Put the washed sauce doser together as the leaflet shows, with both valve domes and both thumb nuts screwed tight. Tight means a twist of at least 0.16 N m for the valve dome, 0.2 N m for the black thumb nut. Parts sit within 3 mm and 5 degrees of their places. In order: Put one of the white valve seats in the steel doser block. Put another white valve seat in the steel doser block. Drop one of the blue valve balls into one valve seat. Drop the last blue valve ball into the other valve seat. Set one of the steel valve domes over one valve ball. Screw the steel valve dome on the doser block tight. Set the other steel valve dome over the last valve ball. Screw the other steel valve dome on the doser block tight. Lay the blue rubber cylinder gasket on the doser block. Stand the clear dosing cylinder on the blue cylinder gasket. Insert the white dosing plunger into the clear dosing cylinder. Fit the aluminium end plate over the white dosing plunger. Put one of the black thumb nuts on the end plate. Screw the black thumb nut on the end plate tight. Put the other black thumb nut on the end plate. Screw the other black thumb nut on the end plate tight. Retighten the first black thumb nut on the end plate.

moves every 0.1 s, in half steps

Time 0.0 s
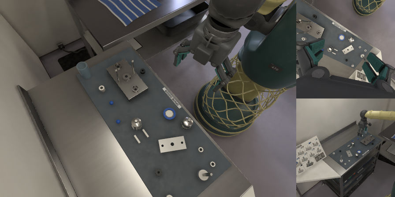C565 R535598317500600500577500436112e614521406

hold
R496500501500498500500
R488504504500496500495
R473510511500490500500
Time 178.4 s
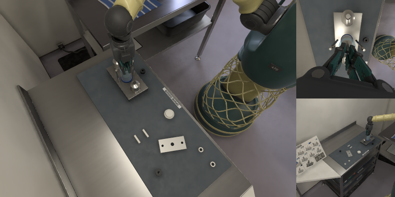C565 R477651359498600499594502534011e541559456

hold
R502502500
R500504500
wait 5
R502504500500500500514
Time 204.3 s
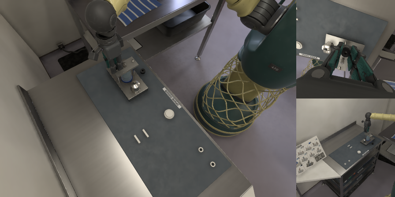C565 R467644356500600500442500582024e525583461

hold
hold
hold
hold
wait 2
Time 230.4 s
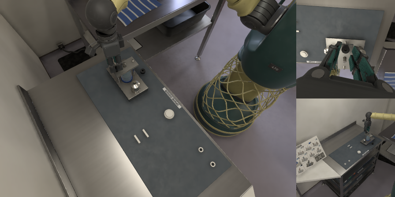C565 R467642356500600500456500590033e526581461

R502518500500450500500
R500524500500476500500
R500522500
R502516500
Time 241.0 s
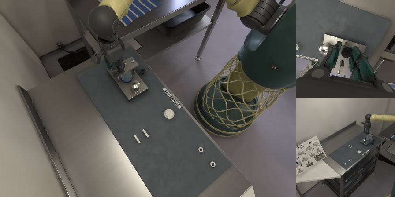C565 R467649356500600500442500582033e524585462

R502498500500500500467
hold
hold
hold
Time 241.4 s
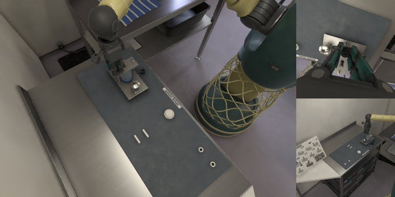C565 R467649356500600500443500582023e524585462

hold
hold
R504500499500516500500
R502500498500534500500
R502500498500560500500e505490495
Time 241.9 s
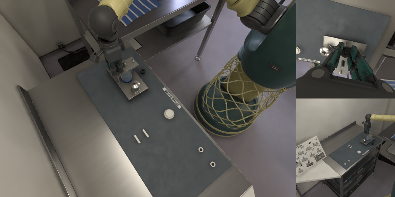C565 R467649356500600500453500588023e524584462

R502500498500582500500
R502500500500592500500
R502500500500592500500e511476492
R502500500500592500500
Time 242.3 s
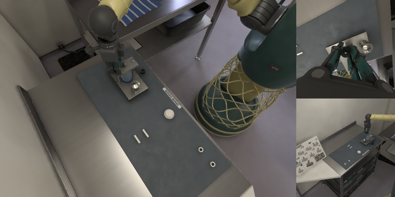C565 R467649356500600500515500599023e527579460

R502500500500592500500
R502500500500592500500e516474489
R502498500500592500500
R502498500500592500500
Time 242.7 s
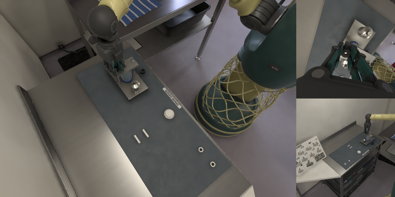C565 R467649356500600500568500573023e530573457

R504500499500594500500e517468483
R502500500500594500500
R502500500500588500500
R502500500502568500500e515478483
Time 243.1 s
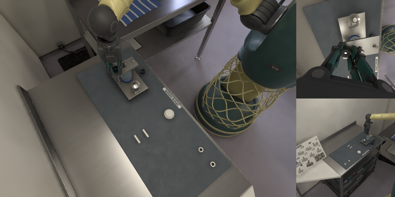C565 R467649356500600499599500512023e534566453

R502500500502546500500
R502500500500524500500
hold
hold
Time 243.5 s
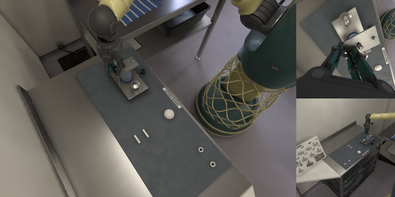C565 R467649356500600500598500483023e536564451

hold
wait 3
R502500500500516500500
R502500500500532500500
R502500500500548500500
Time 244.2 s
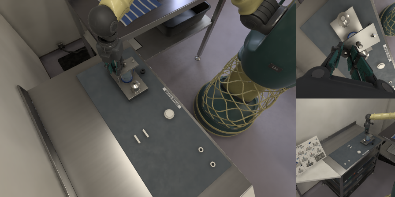C565 R467649356500600500596500472023e537563450

R502500500500562500500e517478479
R502500500500568500500
R502500500500566500500
R502500500500554500500
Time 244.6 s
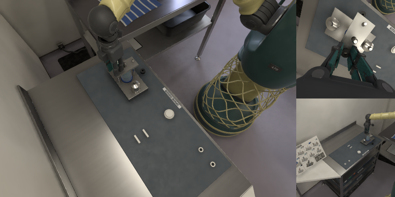C565 R467649356500600500572500431023e541557445

R502500500500540500500e510488484
R502500500500522500500
hold
hold
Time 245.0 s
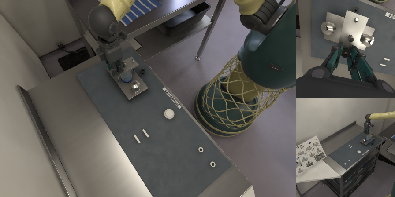C565 R467649356500600500558500418023e542555443

hold
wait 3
R502500500500516500500
R502500500502534500500
R502500500502550500500
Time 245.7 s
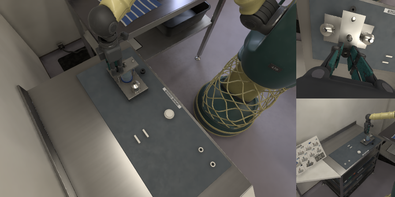C565 R467649356500600500548500412023e544554441

R502500500500562500500e519480470
R502500500500566500500
R502498500500566500500
R502498500500556500500
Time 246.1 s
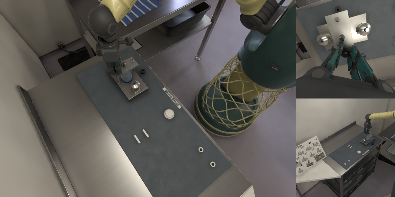C565 R467649356500600500509500400023e549549434

R502498498500542500500e512488478
R502498498500522500500
hold
hold
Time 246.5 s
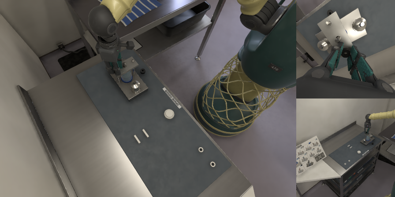C565 R467649356500600500483500401023e550548432

R502498500
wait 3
R502498498502516500500
R502498498502530500500
R502498498500534500500
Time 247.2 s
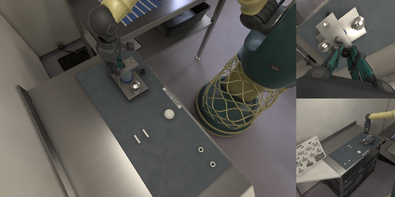C565 R467649356500600500475500403023e552547429

R502498498500532500500
R502498500500534500500
R502498498500534500500e509494482
R502498498500522500500
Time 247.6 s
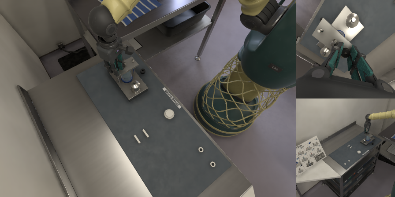C565 R467649356500600500449500414023e554545425

hold
hold
hold
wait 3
R502498498500516500500
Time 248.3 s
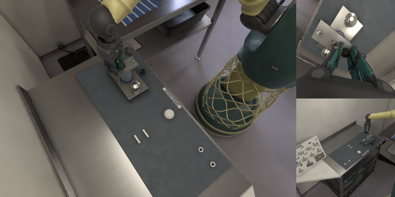C565 R467649356500600500445500416023e555545425

R502498500500530500500
R502498498500534500500
R502498498500532500500
R502498498500534498500
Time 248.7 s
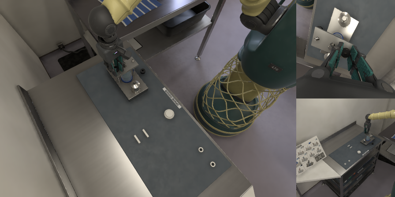C565 R467649356500600500426500432023e557543420

R502498500500534500500
R502498500500520500500
hold
hold
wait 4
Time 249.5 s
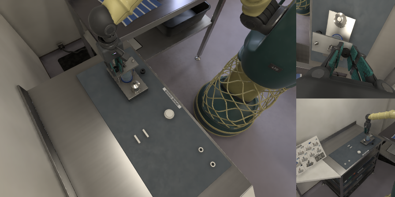C565 R467649356500600500419499442023e559542417

R502498498500516500500e501500494
R502498500500532500500
R502498500500534500500
R502498500500532498500
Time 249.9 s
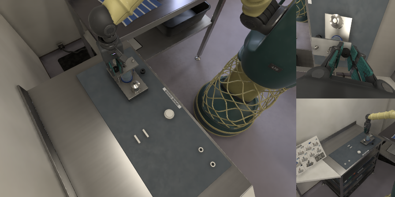C565 R467649356499600500410499457023e561542414

R502498500500534498500
R502498500500534500500
R502498500502522500500
hold
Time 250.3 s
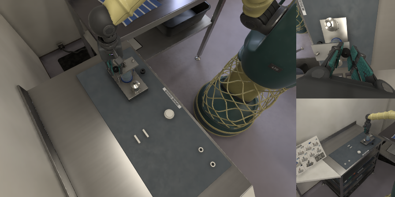C565 R467649356500600500403500478023e563541409

hold
hold
hold
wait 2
R502498500500516500500
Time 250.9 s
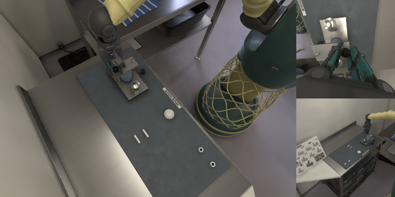C565 R467649356500600500402500479023e563541409

R502498500500530500500e508500485
R502498500500534500500
R502500500500532500500
R502500500500534500500
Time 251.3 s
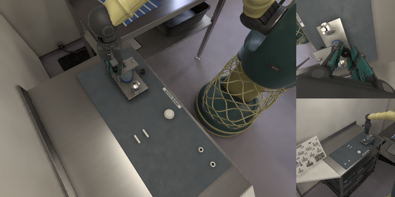C565 R467649356500600500400500504023e565541405

R502500500500534500500
R502500500500522500500
hold
hold
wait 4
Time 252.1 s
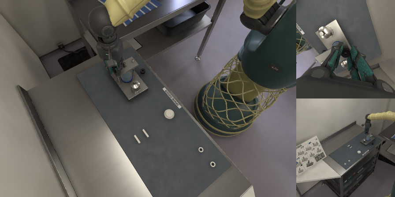C565 R467649356500600500402500517023e567541401

R502500500500514500500
R502500500500530500500
R504500499500534500500
R504500499500532500500
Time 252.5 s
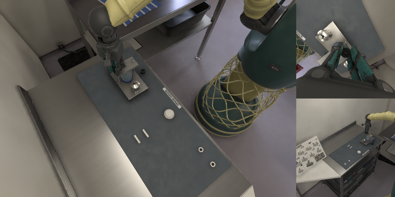C565 R467649356500600500406500534023e569541397

R504498499500534500500e507502481
R504498499500534500500
R504498499500522500500
hold
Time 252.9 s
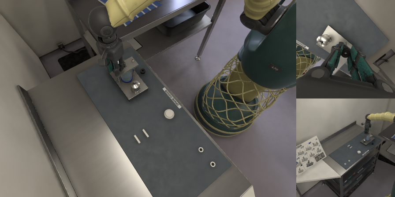C565 R467649356500600500415500553023e571542393

hold
hold
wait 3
R504498499500516500500
R504498499500530500500
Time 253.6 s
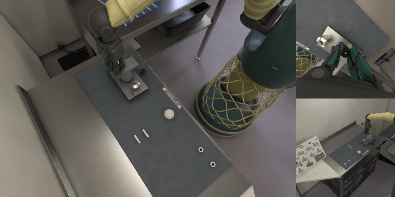C565 R467649356500600500416500555023e571542392

R502498500500534500500
R502498500500532498500
R502498500500534500500
R502498500500534500500e512508465
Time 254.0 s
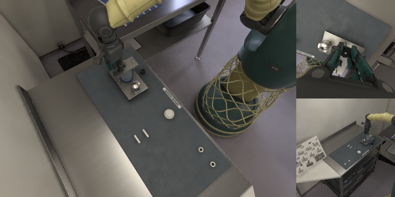C565 R467649356500600500435500576023e573543387

R502498498500522500500
hold
hold
R502498500
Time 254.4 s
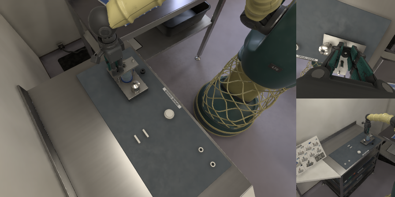C565 R467649356500600500443500582023e574544383

hold
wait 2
R502498500500500500514
R502498498500500500510
hold
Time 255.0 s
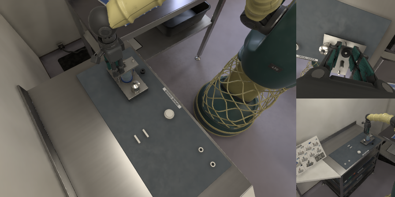C565 R467649356500600500443500582033e574544383

hold
hold
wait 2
R502494502
R502486502
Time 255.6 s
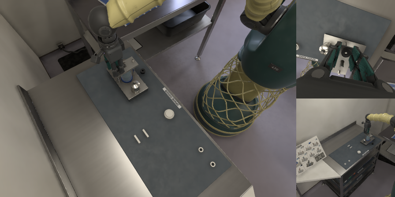C565 R467648356500600500443500582033e575544383

R502474500
R502464500
R504456501500496500500
R507454503500490500500
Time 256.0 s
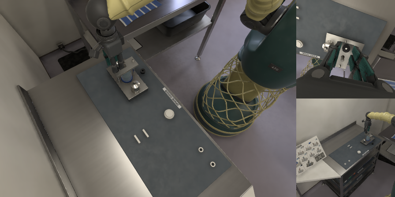C565 R467642356500600500442500581033e577542385

R512462508500480500500
R518474513500468500500
R521486517500464500500
R521494515500464498500
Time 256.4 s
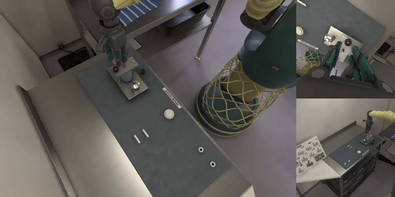C565 R471636359499600500424500565033e580537391

R520500513500464498500
R520502513500464500503
R520500513500462500500
R523498514500462500500e503484542
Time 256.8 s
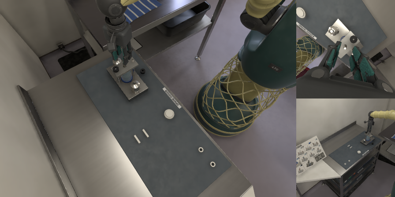C565 R475636362500600500409500541036e581534398

R520500513500464500500e503486544
R520500513500464500500e503488540
R520500513500464500500e503488540
R523500514500464500500e503488540
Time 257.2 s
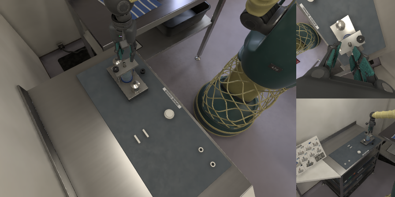C565 R480636365500600500401500515036e582531407

R523500516500464500500e503488540
R523500514500464500500e503490542
R523500514500464500500e501492542
R523502514502464500503e499494543
